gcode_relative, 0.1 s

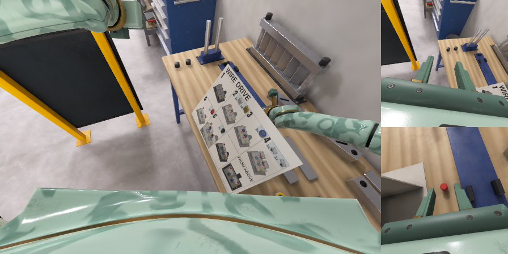R 534 -267 69, 63 24 -74, 36 -93 0, 40. L 565 180 429, 82 0 -57, 0 -100 0, 46. Base. Camera 103 2 659, 50 2 -87, 3 -100 0

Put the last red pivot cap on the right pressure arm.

T1 G91 G1 X1.1 Y1.8 Z-1.6
